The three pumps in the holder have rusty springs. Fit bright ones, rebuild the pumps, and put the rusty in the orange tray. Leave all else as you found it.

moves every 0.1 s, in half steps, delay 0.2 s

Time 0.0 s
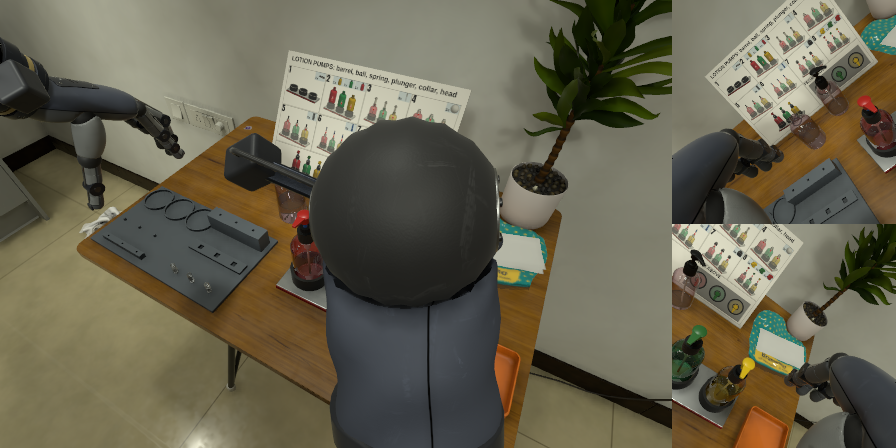C546 R513573299500600500552500586096t515488623i521606624m504606625r487607622l472604602e508587229 L432570340500600500448500414096t515512623i521394624m504394625r487393622l472396602e367580302

hold
B505500504
B518500514
B534501528
L503506510 B546502539
R503506514 B551502542
B550502539
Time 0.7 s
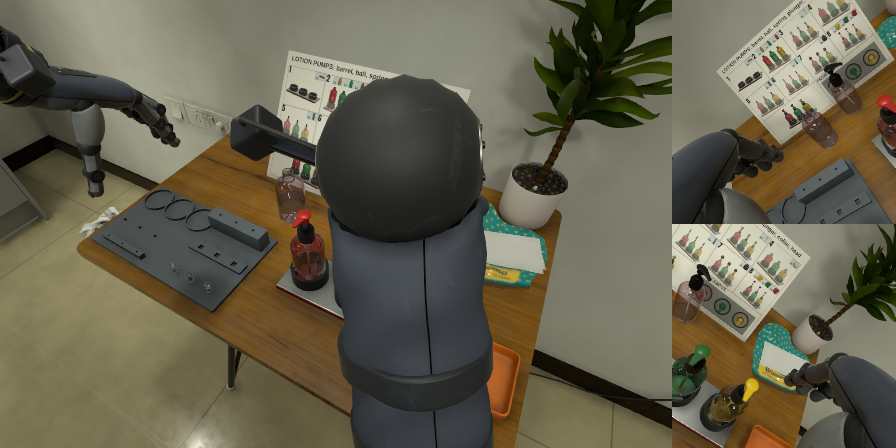C546 R512572311500600501547499588096t515488623i521606624m504606625r487607622l472604602e511587238 L429569347500600501453501412096t515512623i521394624m504394625r487393622l472396602e367580306

L497498497 B541501533
B527501522
R498496490
L501494491
hold
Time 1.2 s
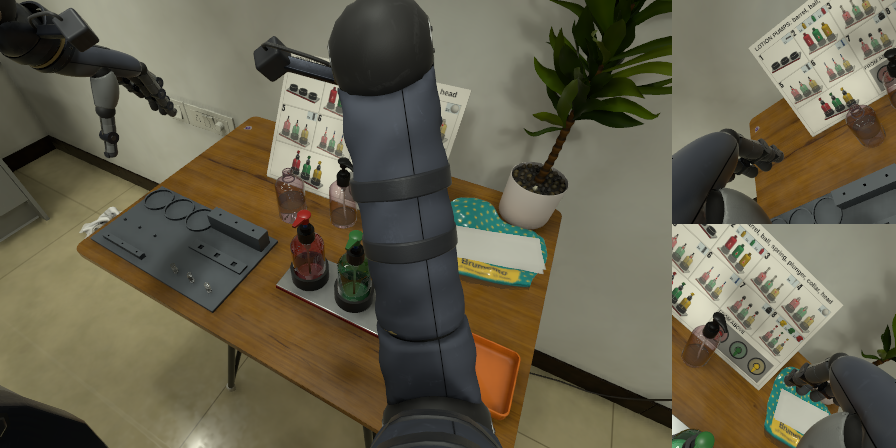C546 R509573341500600499536501593096t515488623i521606624m504606625r487607622l472604602e516586270 L423571367500600499464499407096t515512623i521394624m504394625r487393622l472396602e365580317

hold
R501502504
hold
hold
hold
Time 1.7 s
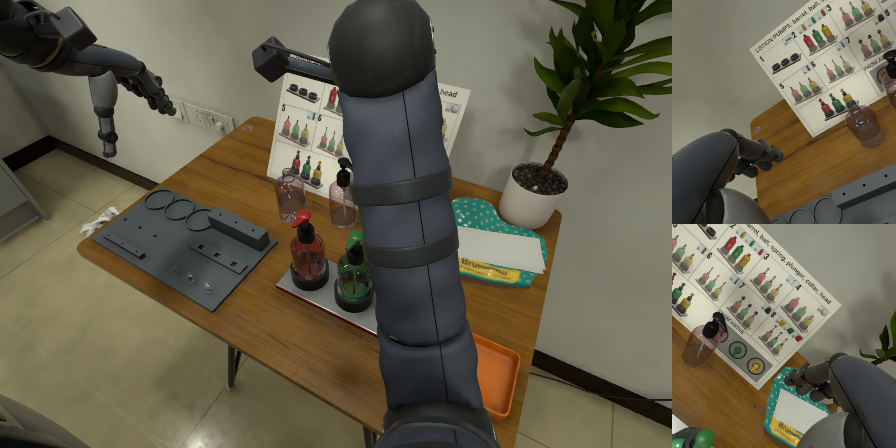C546 R509573340500600500536500593096t515488623i521606624m504606625r487607622l472604602e516587270 L423570366500600500464500407096t515512623i521394624m504394625r487393622l472396602e366580318

hold
hold
R501502502 L501502502
R500508500e500508500 L500508500e500508500
R499520498e500520500 L499520498e500520500
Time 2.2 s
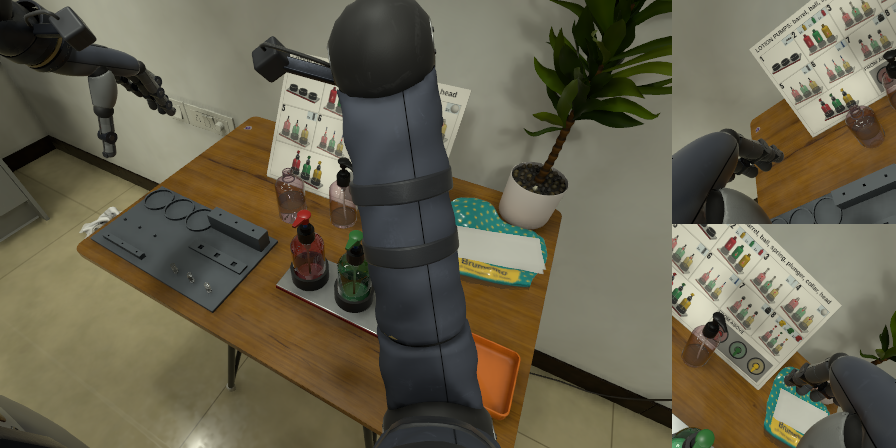C546 R509573340500600500536500593096t515488623i521606624m504606625r487607622l472604602e517587270 L423570366500600500464500407096t515512623i521394624m504394625r487393622l472396602e366580318

R499532498e500534500 L499532498e500534500
R500544500e499542498 L500544500e499542498
R501554502e499548492 L501554502e497548492
R501552502e500546494 L500552500e497546492
R500544500e501542497 L500544500e499542498
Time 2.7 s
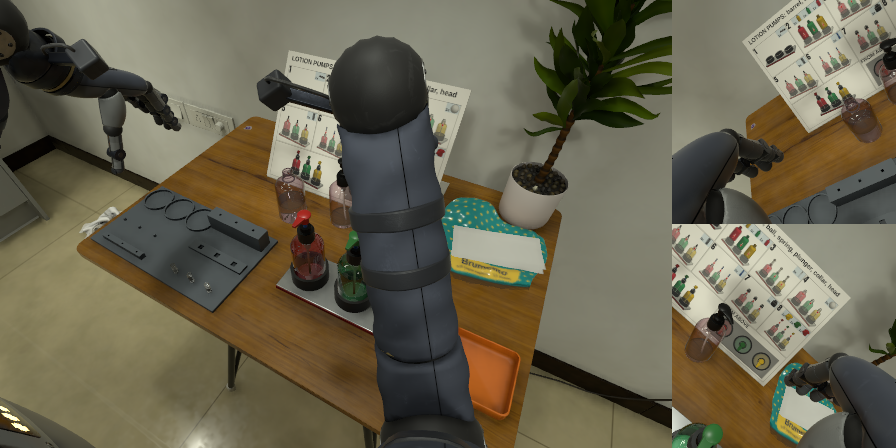C546 R509581340500600500536500593096t515488623i521606624m504606625r487607622l472604602e516593269 L423578366500600500464500407096t515512623i521394624m504394625r487393622l472396602e365586317

R499540498e500542500 L500540500e500540500
R500538500e501540502 L500538500e501540502
R500538500e501540502 L500538500e501540502
R500540500e500540500 L500540500e500540500
R500542500e499542498 L500542500e500540500
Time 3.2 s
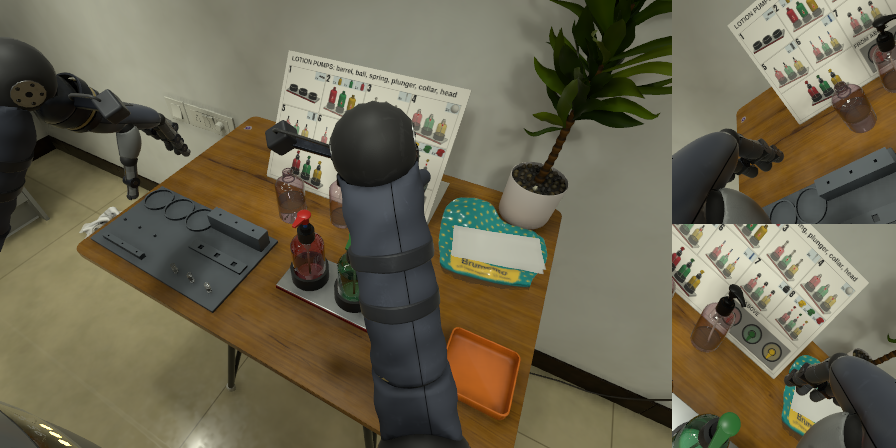C546 R509593340500600500536500593096t515488623i521606624m504606625r487607622l472604602e516605268 L423590366500600500464500407096t515512623i521394624m504394625r487393622l472396602e365598316

R500540500e500542500 L499540498e500540500
R500538500e499540503 L500538500e501540502
R500538500e501540502 L500538500e501540502
R500540500e500542500 L500542500e500542500
R502542499e500542500 L502542499e500542500
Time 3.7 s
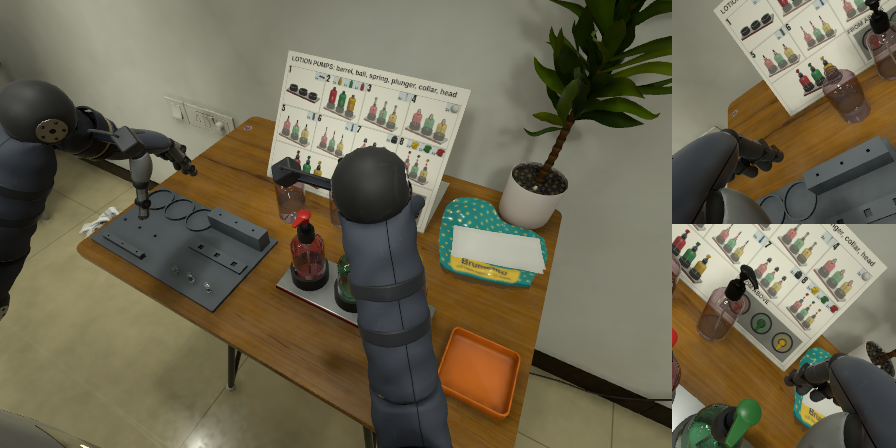C546 R509604340500600500536500593096t515488623i521606624m504606625r487607622l472604602e516616268 L423601366500600500464500407096t515512623i521394624m504394625r487393622l472396602e365609317

R500536500e499540504 L500534500e502540506
R500524500e502532510 L500522500e506532511
L500510500
hold
R499500498
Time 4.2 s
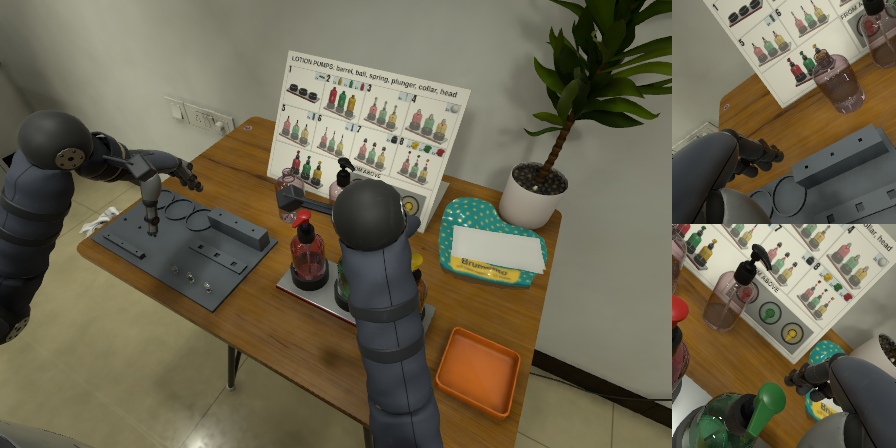C546 R509613340500600500536500593096t515488623i521606624m504606625r487607622l472604602e516626270 L423610366500600500464500407096t515512623i521394624m504394625r487393622l472396602e366619318

hold
hold
hold
Rr500499500
Ri501500500m501500500r500482501l500495503
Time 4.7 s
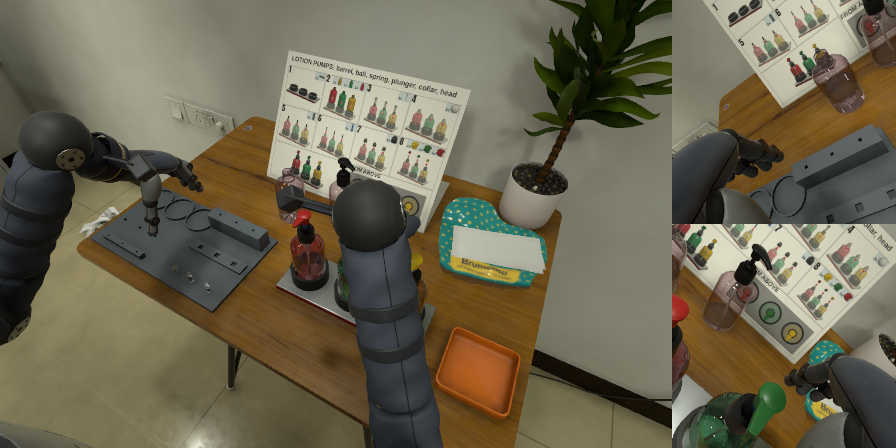C546 R509613340500600500536500593096t515488623i521606624m504606625r487607622l472604602e516626270 L423610366500600500464500407096t515512623i521394624m504394625r487393622l472396602e366619318

Ri502500500r501452490l503467506
Ri502500500m502500500r502438461l507440489
Rr502457449l507443460
Rr501483462l502472455
Rr501498481
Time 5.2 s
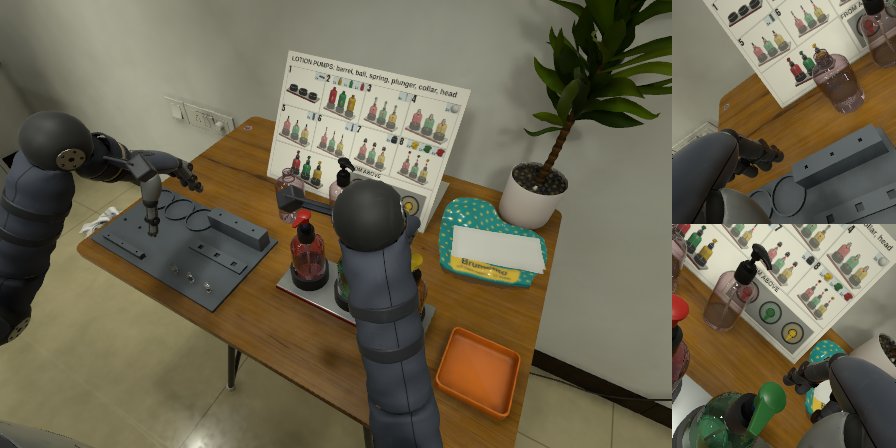C546 R509613340500600500536500593096t515488623i523605624m506606625r489546597l477554601e516626270 L423610366500600500464500407096t515512623i521394624m504394625r487393622l472396602e366619318

Rl500501489
R500498500t500502501i500499501m500498500r500500496l501500496e509498501
R496486501503500501500t500505501i500496501r500500498l501500497e573472507
R494470502503500503500t500501501i500498501e623440515
R494450500506502504500i501501500e627414526
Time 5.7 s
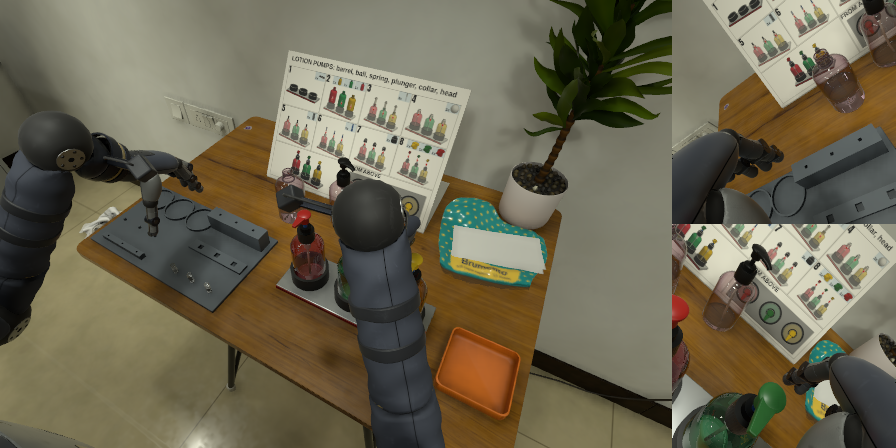C546 R509612340500600500536500593096t515489623i523605624m506605625r490540567l478539560e517626270 L423610366500600500464500407096t515512623i521394624m504394625r487393622l472396602e366619318

R484434502507502508500e600406534
R460436506514504514500e560422536
R435448513522508520500t500505501i500497500m500497500e523448534
R417462518530514523500t500514501i500488500m500488500e484484533
R408470521533520526500i500488500m500488500e450510533
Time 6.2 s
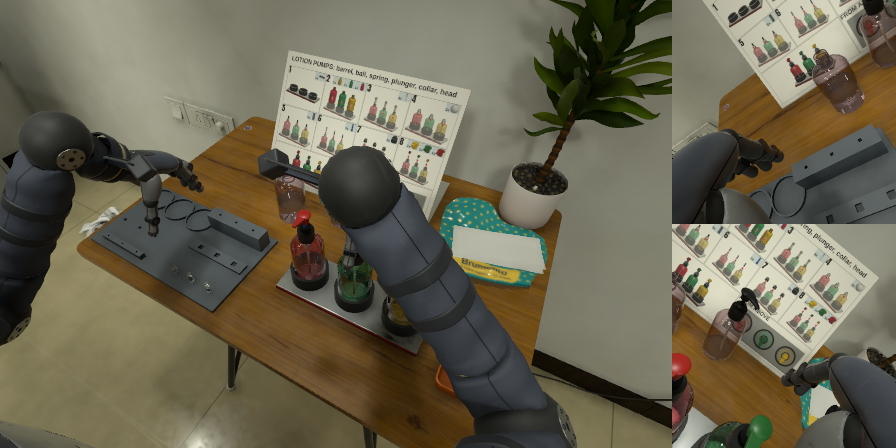C546 R502599341493599509539494592096t515489623i524604625m506604625r490540566l479539559e543607277 L423610366500600500464500407096t515512623i521394624m504394625r487393622l472396602e366619318

R414478516537530525500t500506502i500499500m500499500e437522527
R429484509538542522500t500519500i499492501m500492500r500501498l500500499e443518525
R456494501535544519500t500495498i500497500m500496500r500501500l500499500e440532509
R477506496529542515500t500494498e410570480
R489514493526540514500t500493498r500500501l500500501e403580461
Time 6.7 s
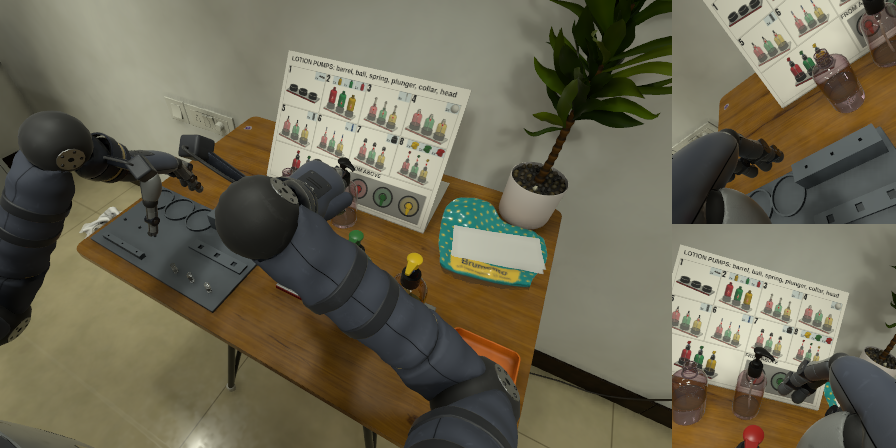C546 R481591347481588544565477572066t515510626i523590626m506591625r490540565l479539559e533607285 L423610366500600500464500407096t515512623i521394624m504394625r487393622l472396602e366619318

R493522486530544517500t501516500i499492500m500491499r500500499l500501499e429562456
R492532479534550524500t500500499i500501500m500501500r500500501l501500500e445554448
R489544474539552531500t500498500e430564424
R483550472540550534500r500500501l500500501e426562414 Lt500498501i500502501m500502500r500503500l500502501
R479560471541546536500e449544425 L508496497500506500500t500490501i500510501m500511500r500511500l500508504e496494508
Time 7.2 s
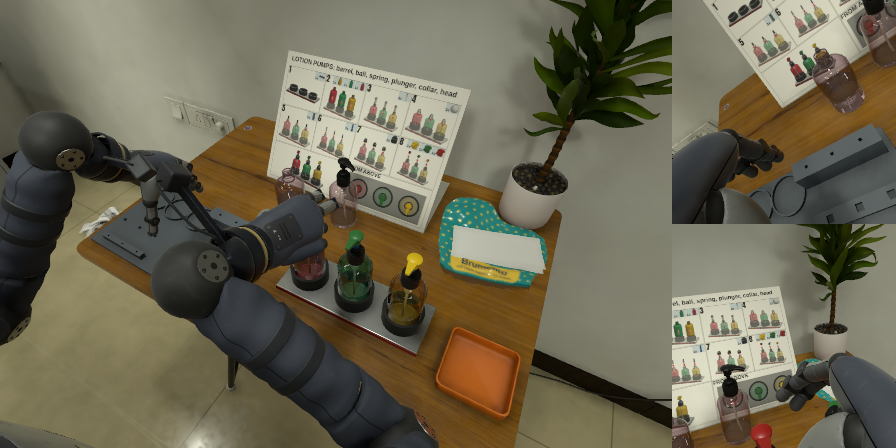C546 R478596344492568573592477532064t515508625i523587626m506587625r490540566l479539559e513623276 L423610366500600500464500407096t515512623i521394624m504394625r487393622l472396602e366619318

R478570476543546535500e474526446 L518488496500514500500t500489501i500511501m500512500r500512500l500508504e493486515
R487586488537542525500e484516463 L536478493500530500500t500487500i500512500m500512500r500512500e490470531
R496596499526538514500e493506486 L554468491500546500500t500488500i500511500m500512500r500512500l501506503e487454545
R505584507514530503500e498500501 L566462489500556500500t500487500i500512500m500512500r500512500l501513503e486440556
R510558509506520498500e498498505 L570458487500560500500t500493500i500505500m500506500r500505500e492430560
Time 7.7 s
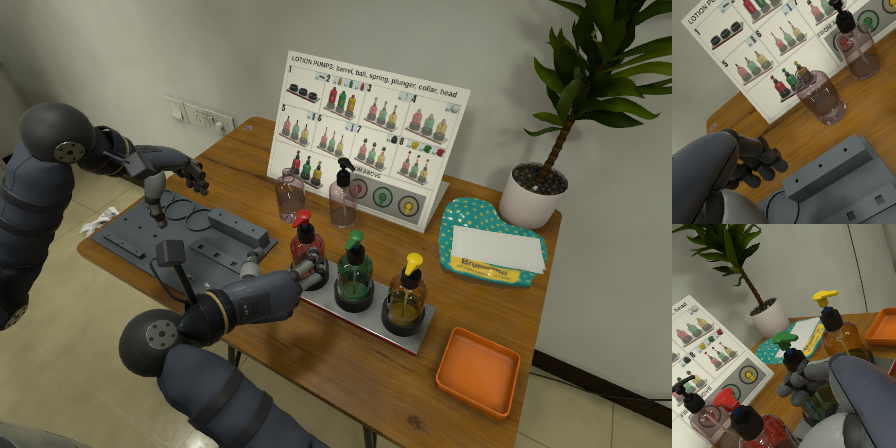C546 R474614340511538592599500488072t515504625i524590626m506591625r490540566l478539560e501634259 L429606365500600500449500414075t515498624i521409625m504408625r488408622l472404606e365616322

R508530505499508498500 L571456485499562498500t500495500i500504500m500505500r500505500e515444554
R504510501497502499500 L573456484499562498500t500492500i500504500
L576462485499564498500t499500500i500501500m500502500r500502500
L576472485499564498500t500490499i500506499m500504499r500501500
L574484486499562498500t500502500i500501500m500501500
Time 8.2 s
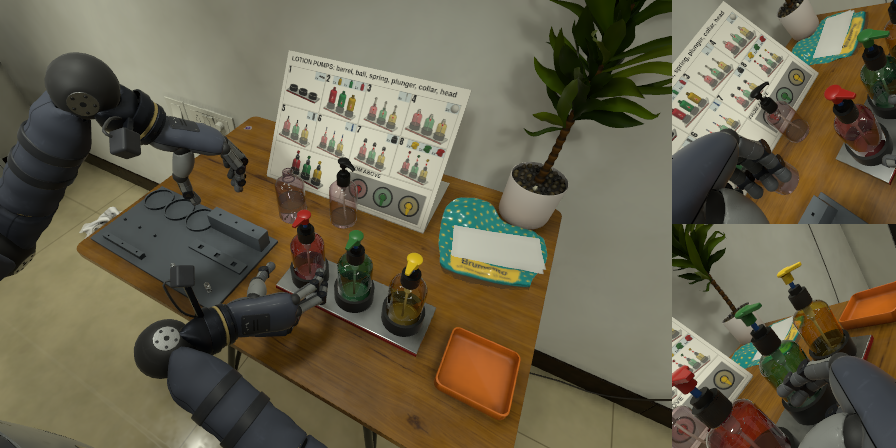C546 R476625341523534591597500475072t515504625i524590626m506591625r490540566l478539560e500634259 L447595361499600500411499454051t515485624i521419626m504419625r488419622l473417609e368602336

L574492486499562498500
L574498486499562498500i500498500
L574500486500562500500i500499500
L570500487500560500500
L565500487499554498500
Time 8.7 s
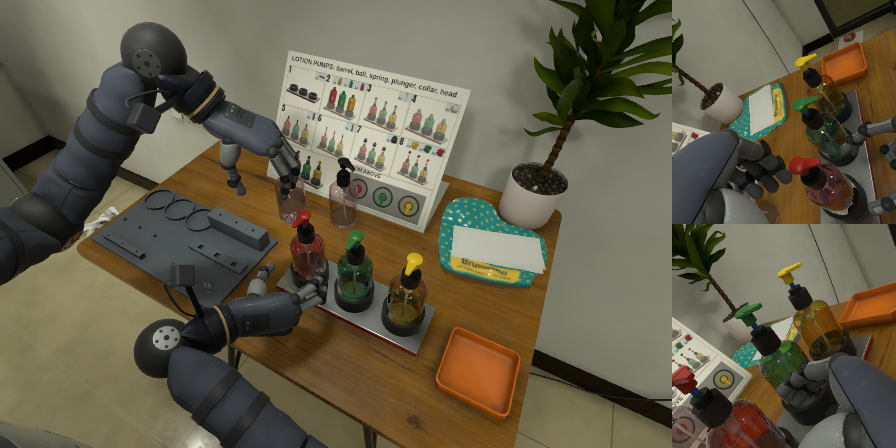C546 R476625341523534591597500476072t515504625i524590626m506591625r490540566l478539560e500634259 L467593357500600500401500511051t515486624i521420625m504420625r488419622l473417609e386596343

L549500488501542497500
L531500493502528499500
L514500497500514500500e512486504
L504500499
hold
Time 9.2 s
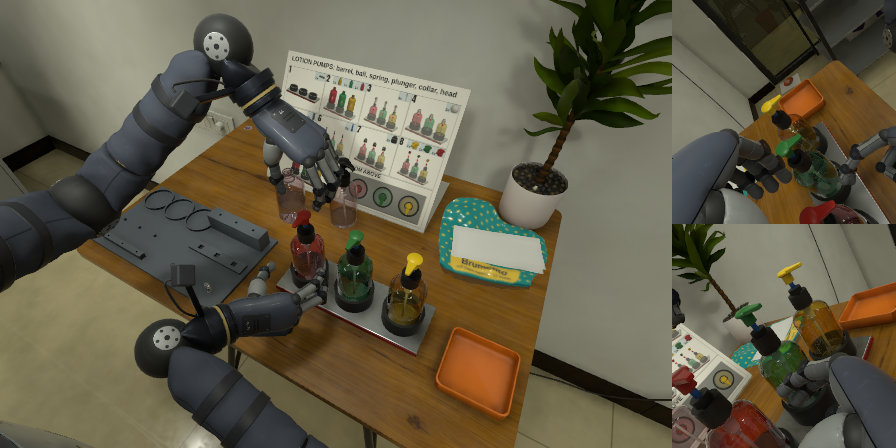C546 R476625341523534591597500476072t515504625i524590626m506591625r490540566l478539560e500634259 L481593355500600500412500548052t515486624i521420625m504420625r488419622l473417609e402591346

hold
R501502504 L500510500
R503506509 L500524500
R504508518500502500500e507494519 L501542502
R507510525500504500500e512488534 L501556502
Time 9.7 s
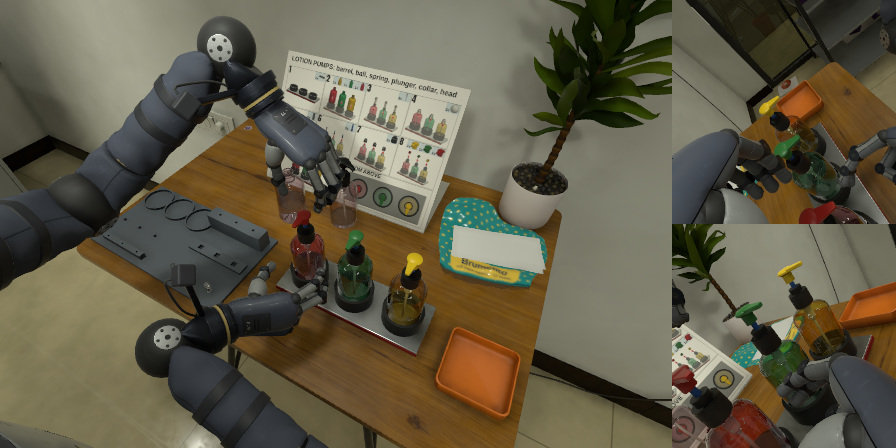C546 R476625342523534591597500476072t515504625i524590626m506591625r490540566l478539560e500634259 L481594354500600500413500549052t515486624i521420625m504420625r488419622l473417609e402590346

R510510533500506500500e511482543 L501560502
R511508536500508500500e507480542 L498558501
R510504535500508500500e500482534 L499552498
R509504531498508501500e498484529 L499544498
R506504523e497488520 L500532500
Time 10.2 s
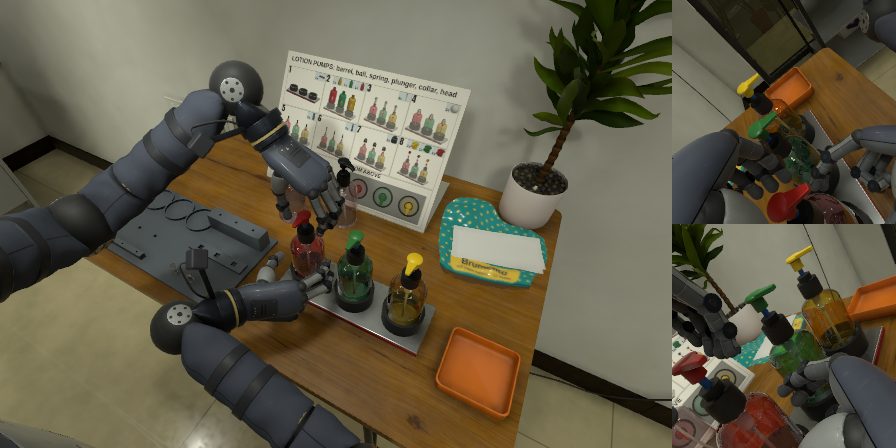C546 R479628349528534590596500470072t515504625i524590626m506591625r490540566l478539560e502630267 L481608355500600499413500549052t515486624i521420625m504420625r488419622l473417609e399597343

R505502513500502500500e498494511 L500520500
R502500506e499498504 L500510500
Re499498503
hold
Rt500503500i500496500m500496500
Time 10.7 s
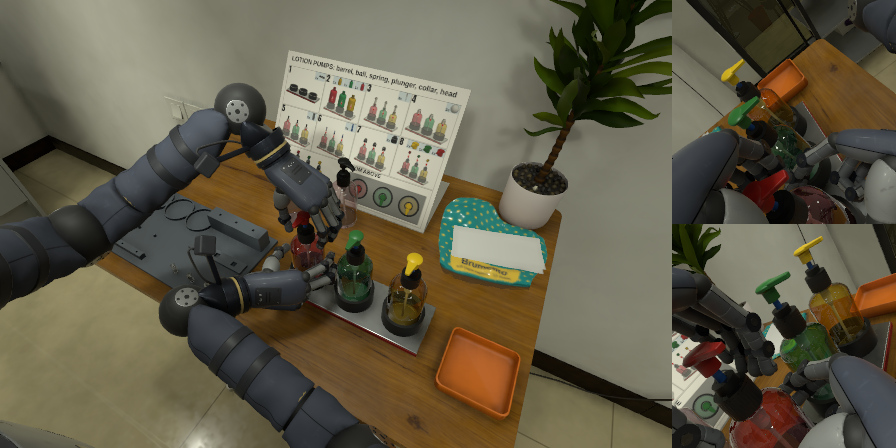C546 R480628354531534589595500467072t515504625i524590626m506591625r490540566l478539560e502628272 L481615355500600500413500549052t515486624i521420625m504420625r488419622l473417609e397601341

Rt500510500i500489500m500488500
Rt500510500i500489500m500488500
Rt500510500i500489500m500488500
Rt500499500i500500499m500499500
Rt501515498i499494499m500493498r500500498l501500498
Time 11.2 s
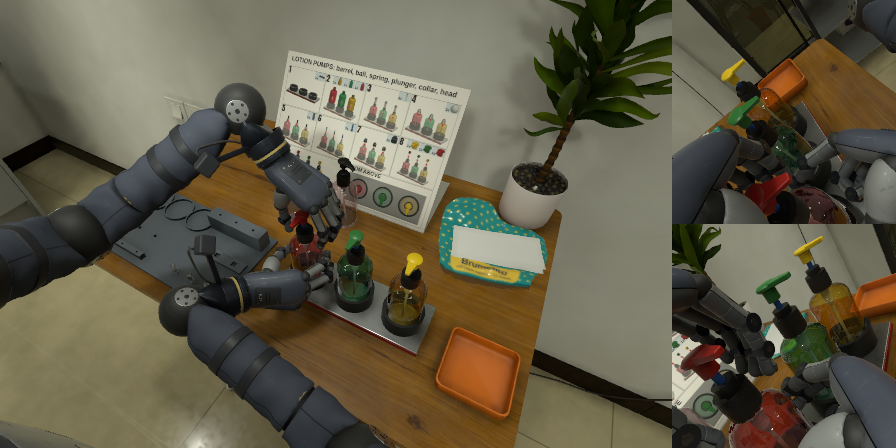C546 R480628354531534589595500467056t515510625i524581626m506581626r490540566l478539560e502628272 L481615355500600500413500549052t515486624i521420625m504420625r488419622l473417609e397601341

Rt502532494i498486498m500486496r500500497l501500497
Rt503543488i498480497m499480494r500500497
Rt503541489r500500497l501500497
Rt503543487i498476495m499476493r500500497
Rr500500497l501500498
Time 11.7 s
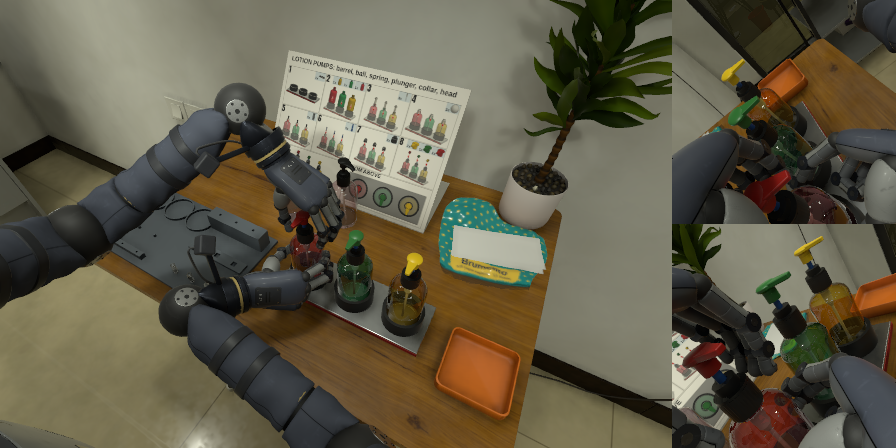C546 R480628354531534589595500468053t516513624i523580625m506581625r490540563l479539557e502628272 L481615355500600500413500549052t515486624i521420625m504420625r488419622l473417609e397601341

Rr500500497l500500498
hold
Rr500501497l500500498
hold
Lt500496500i500504500m500504500r500504500l500503500
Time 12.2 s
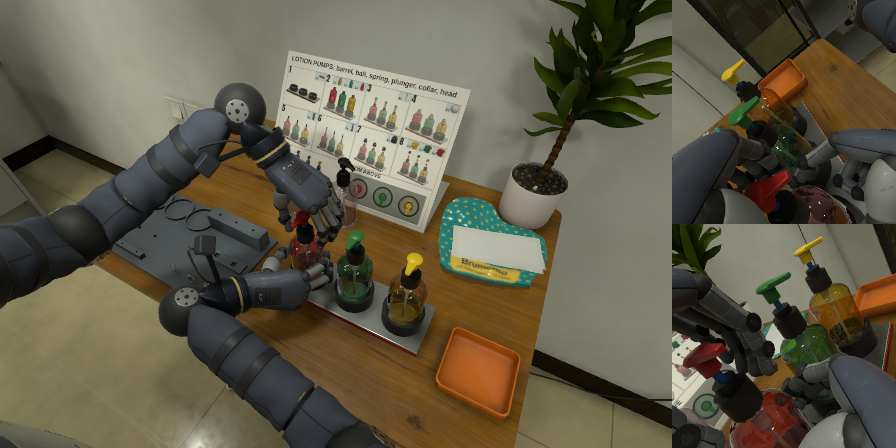C546 R480628354531534589595500468053t515512625i523580625m505580625r490540559l479539553e502628272 L481615355500600500413500549052t515486624i521420625m504420625r488419622l473417609e397601341

Rr499501498l500501499 Lt500488500i500512500m500512500r500512500l500511500
Lt500488500i500512500m500512500r500512500l500511500
Lt500489500i500512500m500512500r500512500l500511500
Rr500502499l500501499 Lt500490500i500505500m500505500r500507500l500511500
Lt500498500i500506500m500505500r500505500l500505500
L499500498500494500500t500496498i500504499m500502499r500506500l500506500
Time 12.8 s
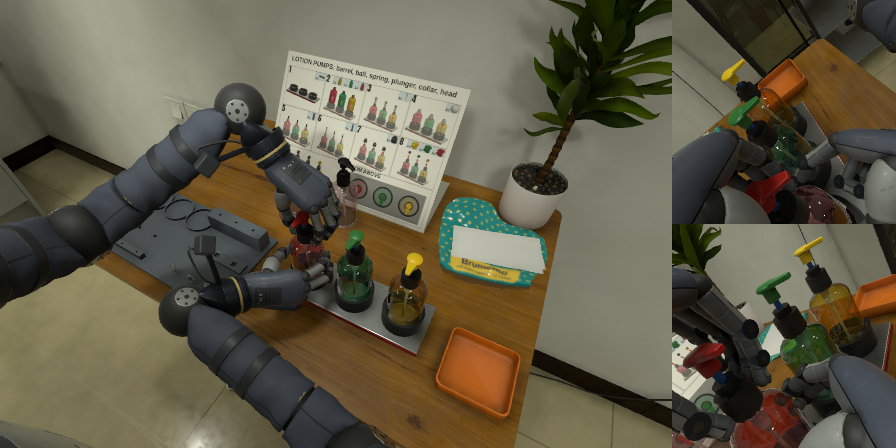C546 R480628354531534589595500468053t515512625i523580625m505580625r490542556l478540552e502628272 L481615355500600500413500549027t515475625i521433626m504433625r488432622l473429609e397601341

L499500498500460500500t502484495i500510497m500505498
L498500501500424500500t503472490i499515495m500507497
L498500501500406500500t505469488i499516494m500508497
L500498500502402499500i499517494m500510496r500501500l500502500
L500498500502400499500t510471489m501511496e503528478
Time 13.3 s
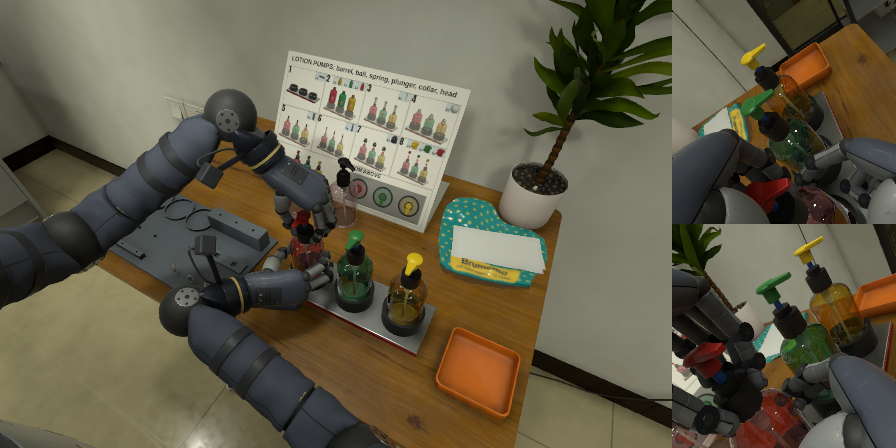C546 R480628354530534589595500468053t515512625i523580625m505580625r490543556l478541551e502628272 L480615355500600500403500522022t512472624i522436625m504435625r488440622l472438609e393604339

L500498500500404500500t511471489r500501500
L500498500500428500500
L500498500500452500500
L500498500501466502500
L500498500501468502500
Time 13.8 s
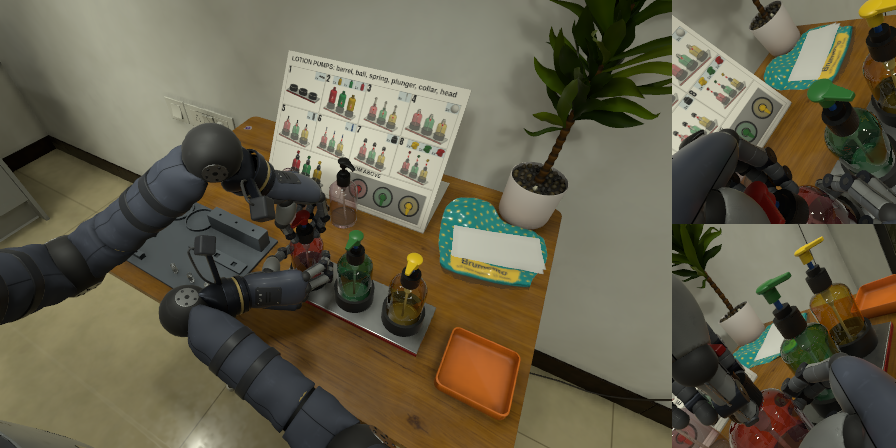C546 R480628354530534589595500468053t515512625i523580625m505580625r490543556l478541551e502628272 L480615355501600500418500443021t515471624i523435625m504436625r488441622l472440609e393611334

L502498499500468500500
L500500500500464500500e523500498
L499500498499442503500e530482512
L501498497499420503500e537458531
L504498499500424500500i497519494e532440541
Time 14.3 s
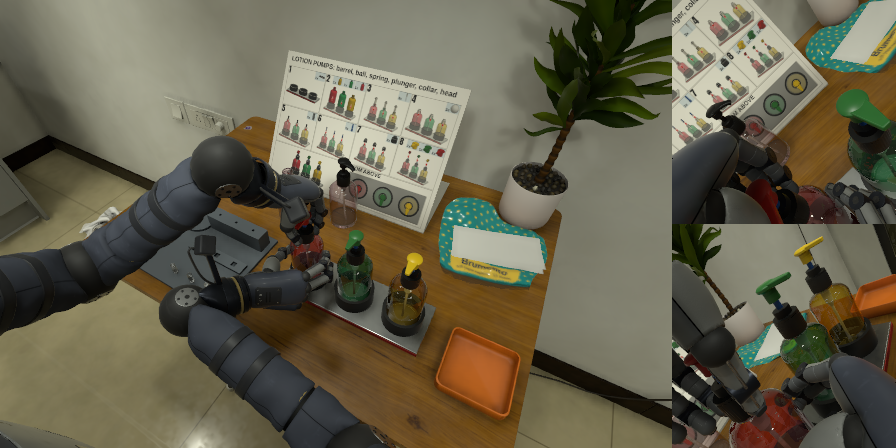C546 R480628354531534589595500468053t515512625i523580625m505580625r490543556l478541551e502628272 L480615355501600500440500420021t516471624i523435626m504436625r488442622l472440609e399612332

L504498499500438500500e515400565
Rt502543487l500501500 L500500500498446501500e508364574
L496500501498452501500t503482495i499512497m500506498e512376555
L496500501498470501500t500497499i501502499m500501499e511430526
Lt499501500i501499500m500499500r500499500l500499500
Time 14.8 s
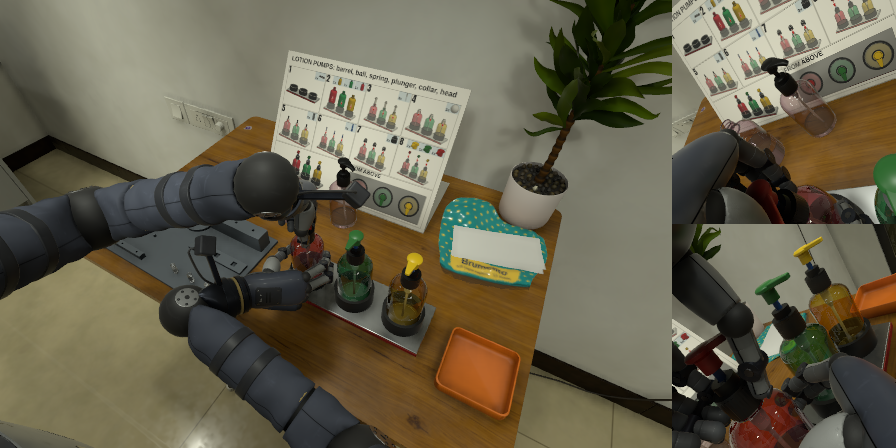C546 R480628354531534589595500467053t516512625i523580625m505580625r490543556l478541551e502628272 L481615355500600500497500400021t516471624i521434626m504436625r488442622l472440609e405590346

L500500500500506500500t499502500i501498500m500497500r500497500l500497500e494482507
L500500500500528500500t500503500i500497500m500496500r500495500l500495500e471470513
L500500500498566501500t500506500i500495500m500494500r500491500l500491500e436464517
L500500500497596499500t500514500i499488499m500487500r500485500l500484500
L498498501499610498500t499512500r500487500l500484500
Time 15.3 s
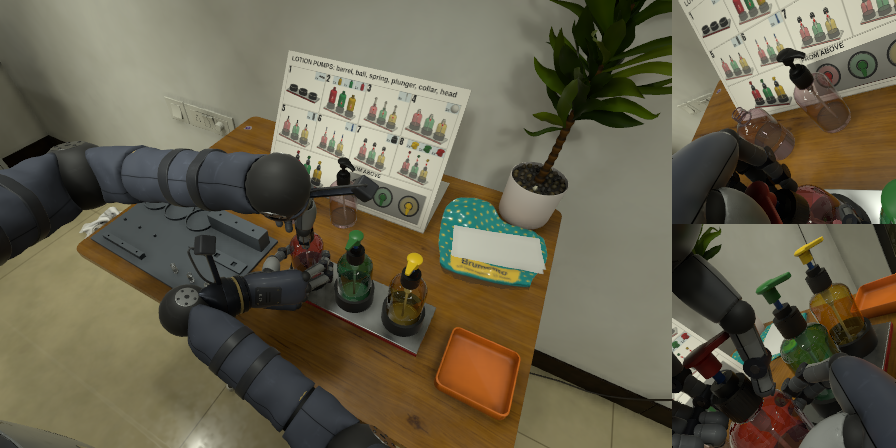C546 R480628354531534589595500468053t515512625i523580625m505580625r490543556l478542551e502628272 L481615355500600500502500400027t516474624i522431626m504433625r488439622l472437609e404578350

L498498501499612498500t499507500r500488500l500488499
L500498500499610498500
L500498500499604498500e444474497
L500498500501594496500e463446503
L501498502501586496500e485442505
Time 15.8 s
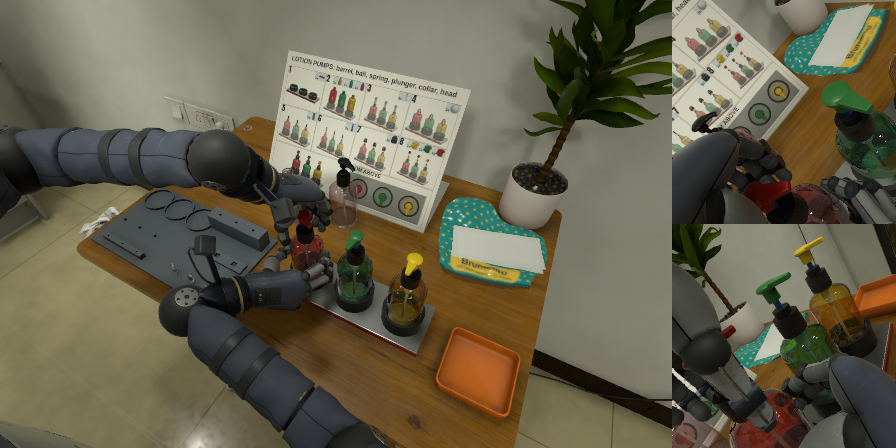C546 R480628354531534589595500468053t515512625i523580625m505580625r490543556l478542551e502628272 L480615355498600499420498440052t515487624i521420625m504420625r488420622l472418609e381574351

L501496504499582498500
L501498502499582498500
L500500500499584498500
L500500500500590500500
L502500499500600500500
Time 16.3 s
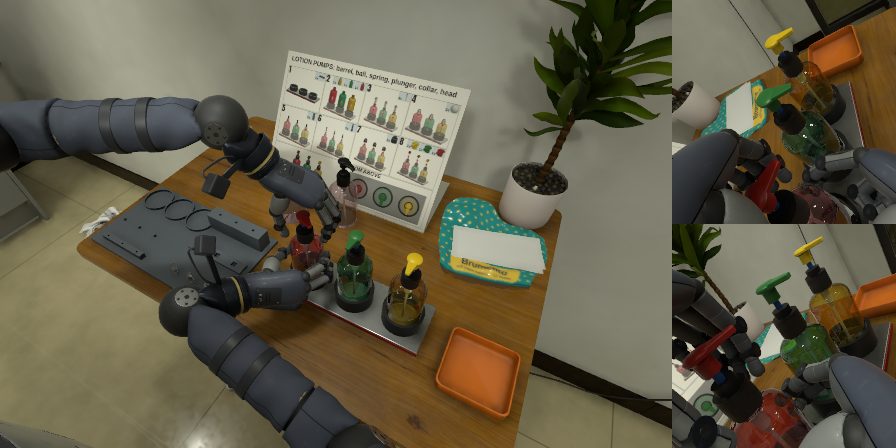C546 R480628354531534589595500468053t515512625i523580625m505580625r490543556l478542551e502628272 L480615355499600500401499517052t515487624i521420625m504420625r488419622l472417609e378566352

L502500499500606500500
L502500499500610500500e604494498
L500500500500612500500
L500500500501610502500t500497500i500502500m500502500r500502500l500503500
L500500500501584502500t500489500i500510500m500510500r500510500l500512500
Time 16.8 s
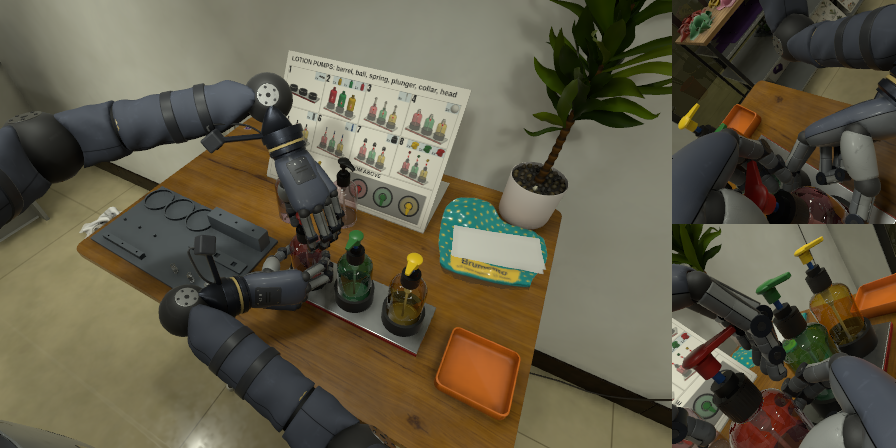C546 R480628354531534589595500468053t515512625i523580625m505580625r490543556l478542551e502628272 L480615355500600500453500588052t515487624i521420625m504420625r488419622l472417609e398569353

L500498500501548502500t500487500i500512500m500512500r500512500l500514500
L499500503501520502500t500489500i500512500m500512500r500512500l500513500
L499500503503504501500t500490500i500511500m500511500r500511500l500505500
L500500500503498501500t500503500i500504500m500505500r500506500l500505500
Lt500500499i500501500r500506500l500505500
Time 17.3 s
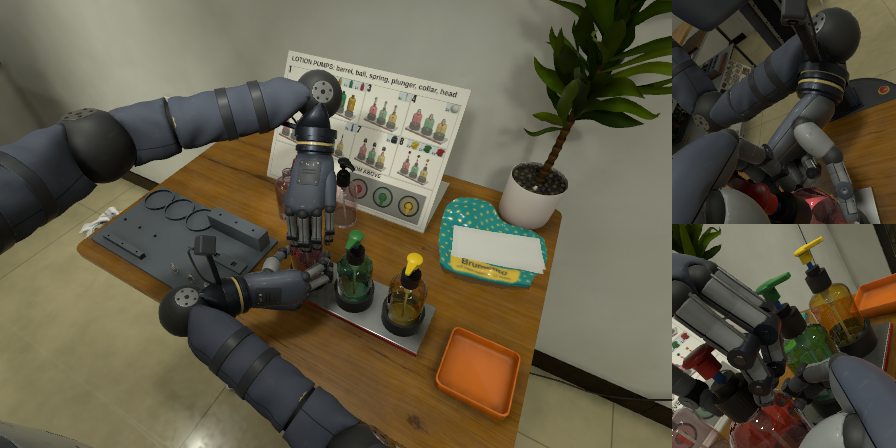C546 R480628354531534589595500468053t515512625i523580625m505580625r490543556l478542551e502628272 L480614355500600499514501599029t515475624i521431625m504432625r487431622l472431609e416567350

Lt501486496i499506498m500502498
Lt503474492i499512496m500506497
L500500500500498500500t503469489i499516494m500508496
L500500500500470500500i499517494m501509496e473500508
L500500500500430500500i499518494m501510496r500501500l501501500
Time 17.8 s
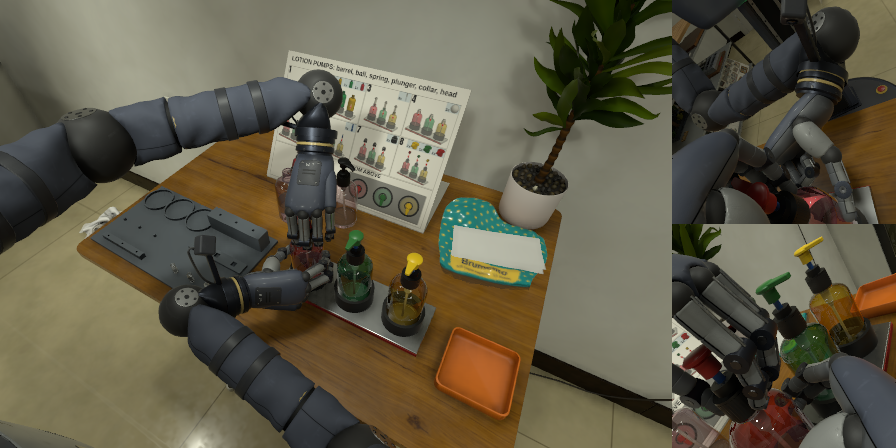C546 R480628354531534589595500468053t515512625i523580625m505580625r490543556l478542551e502628272 L480614355500600500513500599023t515473624i521435625m504436625r487440622l472438609e416567350

L498500501500404500500e406512517
L498500501499398498500
L499500498499398498500
L499500498499398498500e403496501
L500500500499400498500
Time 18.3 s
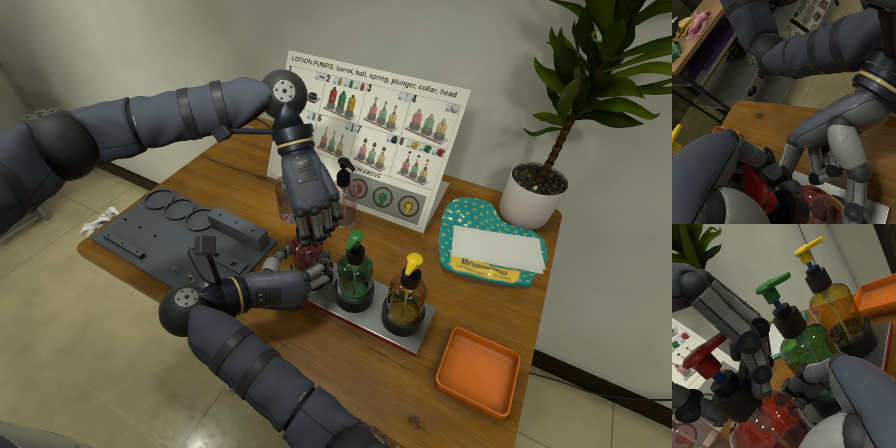C546 R480628354531534589595500468053t515512625i523580625m505580625r490543556l478542551e502628272 L480614355499600500453499588021t514471624i521435625m504436625r487441622l473439609e399569353

L500500500500404500500
L500500500500408500500
L499500498500414500500
L499500498499418498500e478488497
L500500500500416500500
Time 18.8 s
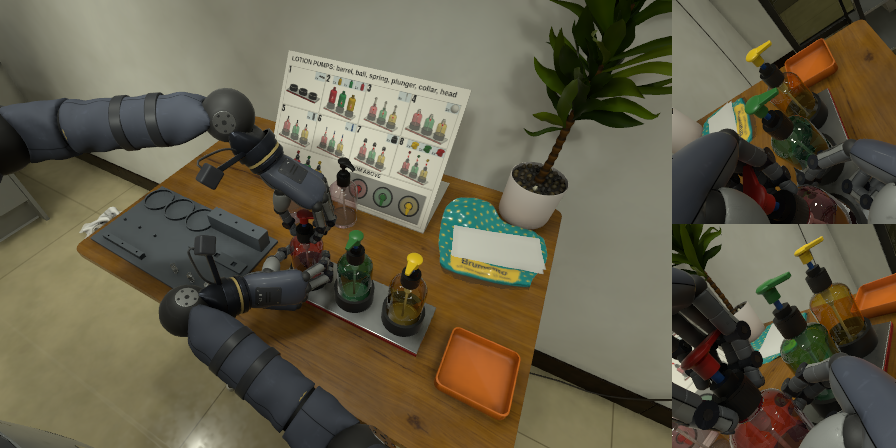C546 R480628354530534589595500468053t515512625i523580625m505580625r490543556l478542551e502628272 L480614355499600500402499518021t514471624i521435625m504436625r487441622l473439609e379565352

L500500500500414500500
L502500499500410500500
L500500500501404502500
L500500500501398502500
L500500500501396502500
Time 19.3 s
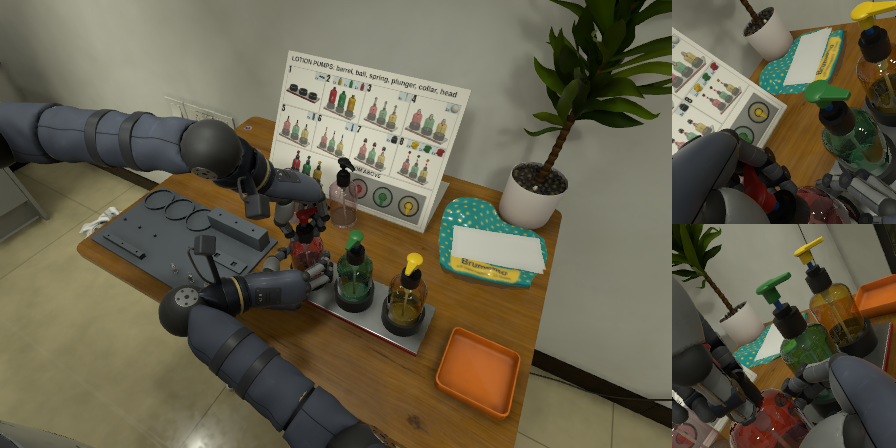C546 R480628354531534589595500468053t515512625i523580625m505580625r490543556l478542551e502628272 L480614355500600500417500444021t514471624i521435625m504436625r487441622l473439609e379564353

L500500500499396503500e597510499
L500502500499396503500e598498494
L499502498499396503500e599464492
L499502498499398504500t504474490i499517494m501509497e600434487
L500500500499422504500t502487497i499508498m500505499e572440488
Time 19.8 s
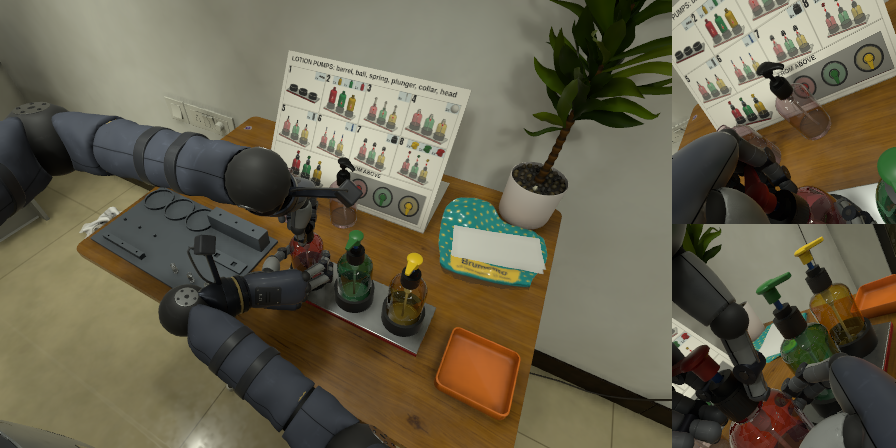C546 R480628354531534589595500468053t515512625i523580625m505580625r490543556l478542551e502627272 L481614355501600500496500400021t514471624i521435625m504436625r487441622l473439609e401566353

L500500500499460503500t500501500i499500500m499500500e539466490
Rt502543487i499477496m500477492 L497500499500490500500t500502500i500498500m500499500r500498500l500498500e509478497
L497502499500506500500t500502500i500497500m500497500r500496500l500496500e500482500
Re499500503 L500500500498536501500t500503500i500497500m501496500r500495500l500495500e476478504
L501500502498574501500t500508500i500492500m500491500r500488500l500488500
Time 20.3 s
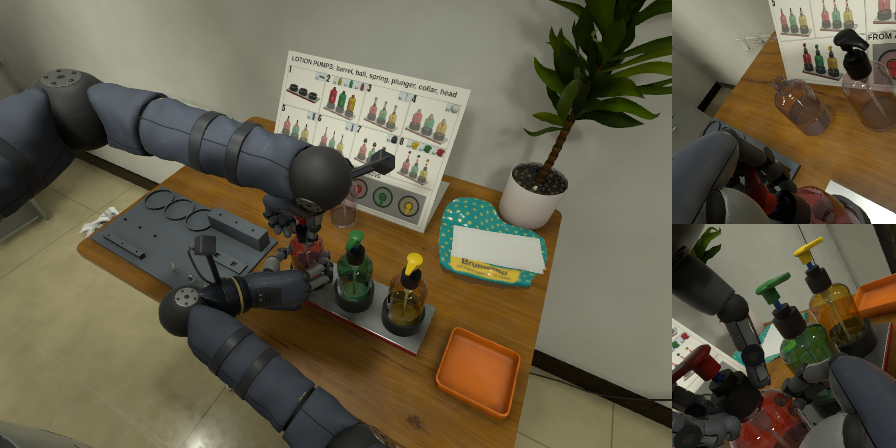C546 R480628354531534589595500468053t515512625i523580625m506580625r490543556l478542551e502628272 L481614355500600500549500413025t514473624i521433626m503435625r487441622l473439609e416554350

L497502499500598500500t500513500i500488499m501486499r500483500l500486500
L498498501500604500500i500491500m500489500r500484500l500487500
L498498501500606500500t501506500l500492500
L500498500499606498500m500499500l500495500
L500498500499604498500e408496498
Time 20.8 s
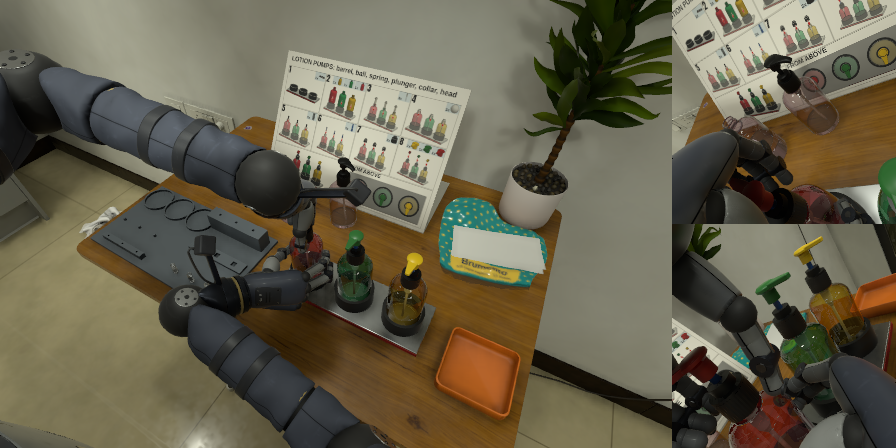C546 R480628354531534589595500468053t514512625i524579625m506580625r490543556l478542551e502628272 L480614355499600500485499401050t514485624i522421625m504421625r487422622l473422609e401550353

L500498500499600498500
L500498500499590498500e449490493
L501498502499578498500e472472493
L501498504499570498500e487462494
Rt504543487 L501498504499566496500
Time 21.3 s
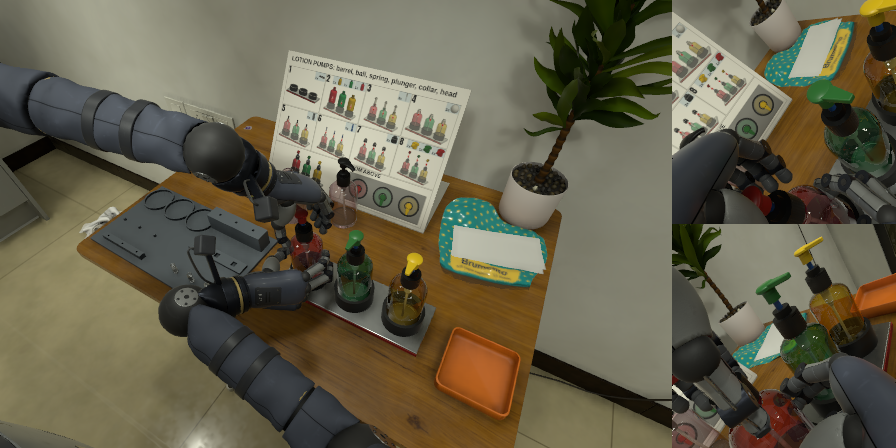C546 R480628354531534589595500468053t514512624i524579625m506580625r490543556l478542551e502628272 L480614354499600500412499452052t515487624i521420626m504420625r487419622l473417609e381549353

L501498502499564498500
L499500503499564498500
L501500502500568500500
L500500500500578500500
L502500499500590500500e549542506
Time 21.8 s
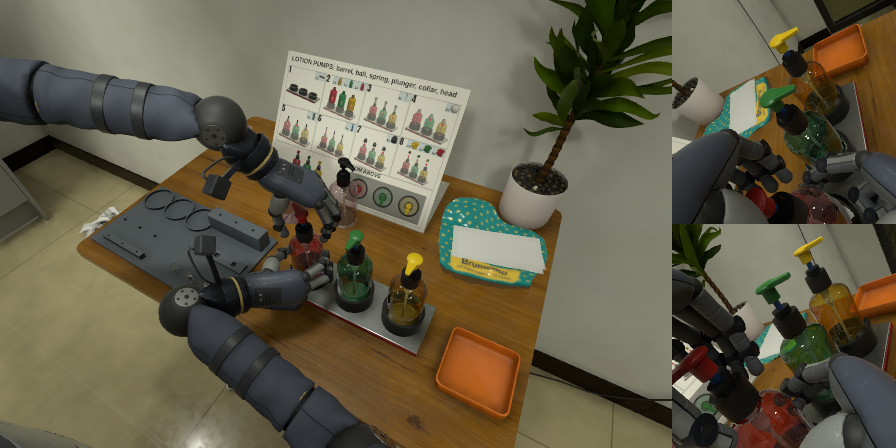C546 R480628354531534589595500468053t514512625i524579625m506580625r490543556l478542551e502628272 L480614355500600500401500511052t515487624i521420626m504420625r487419622l473417609e379549353

L500500500500598500500
L502500499500604500500
L502500499500606500500e605512496
L502500499500606500500
L500500500503606501500
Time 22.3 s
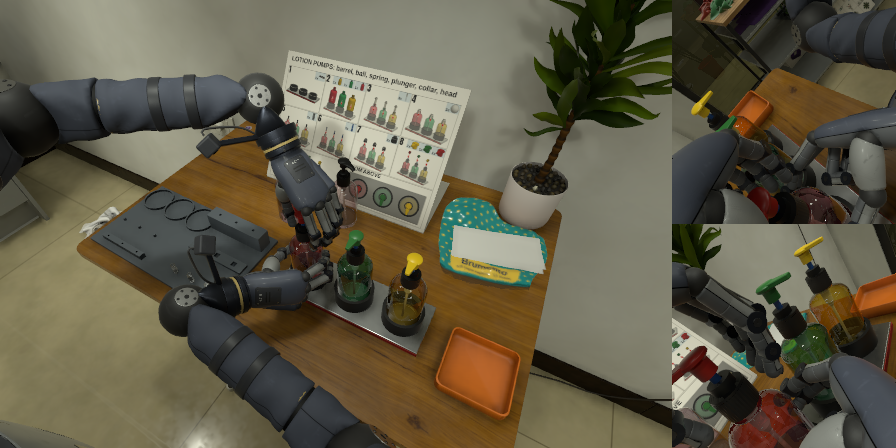C546 R480628354531534589595500468053t514512625i524579625m506580625r490543556l478542551e502627272 L480614355500600500441500581052t515487624i521420626m504420625r487419622l473417609e394560354

L500502500503604501500t500497501i500503500m500502501r500503500l500503500e604490477
Rt505544487 L501500502501576502500t500488501i500511500m500511501r500511500l500511500
L499498503501542502500t500488500i500512500m500512500r500512500l500512500
L497500503503516501500t500488500i500513500m500513500r500513499l500512500
Lt500489500i500508500m500506500r500511499l500510500
